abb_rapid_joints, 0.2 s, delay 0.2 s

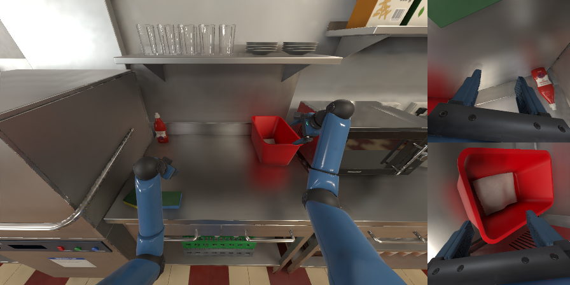R joints 23 60 84 23 -110 83, 723 -396 235, 61 14 -78, 79 -6 61, 94. L joints -1 25 130 0 -110 -29, 591 210 119, 70 -1 -72, 36 87 34, 61. Torso joints 558. Camera 119 1 601, 82 1 -58, 1 -100 0
T_ROB_R: MoveAbsJ [22.6,60.1,84.2,22.7,-109.5,82.5], vmax, fine, tool0;
T_ROB_R: g_MoveTo 94.0;
T_ROB_L: MoveAbsJ [-0.6,24.8,129.8,0.0,-110.4,-29.3], vmax, fine, tool0;
T_ROB_L: g_MoveTo 61.4;
Set_torso [558.0];

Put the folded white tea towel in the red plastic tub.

T_ROB_R: MoveAbsJ [23.6,52.9,104.9,24.8,-112.2,84.6], vmax, fine, tool0;
